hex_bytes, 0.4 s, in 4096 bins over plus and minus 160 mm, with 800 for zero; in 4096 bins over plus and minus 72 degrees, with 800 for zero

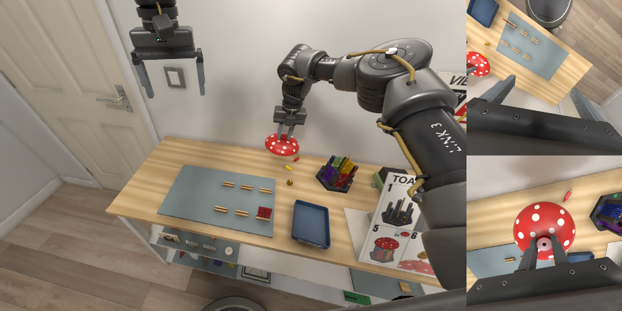R 207 438 564, 0 100 -1, 99 0 -17, 27. L -135 177 403, 0 100 0, -99 0 -13, 110. Base. Camera 629, 0 70 72, 100 0 0

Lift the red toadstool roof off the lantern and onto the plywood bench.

83E565BA88008008F9FFF800800800800800800000800800800
